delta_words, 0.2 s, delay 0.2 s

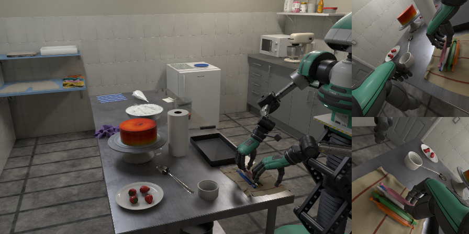R 312 699 1240, 0 100 1, -91 0 -41, 8, tips 15 36 125, 21 59 126, 4 58 126, -12 55 122, -28 56 109. L 349 649 1051, -13 99 6, 91 14 -39, 60, tips 15 -10 124, 21 -84 125, 4 -85 125, -13 -85 121, -28 -87 109. Base. Camera 1594, 0 34 94, 100 1 0

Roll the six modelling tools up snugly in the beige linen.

R right 6 down 3 away 5 ccw 1 close 8t500507498i500495499m500499499r500498499l500500500 L right 0 close 1t500500500i500500500m500500500r500500500l500501500 B500500500
